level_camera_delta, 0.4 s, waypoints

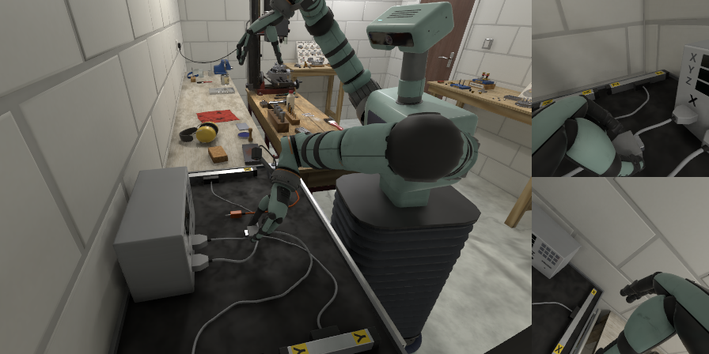R -12 103 751, 0 100 0, -100 0 -9, 81, tips 13 -10 103, 18 89 104, 3 89 105. L -23 397 437, -60 79 -14, -23 0 97, 17, tips 14 -18 105, 14 -56 106, 6 -38 53. Base. Camera 468, 0 51 86, 100 -1 0

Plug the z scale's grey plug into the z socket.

R500500500500500500500 L473499536500499500485t503478494i502521492m500500500
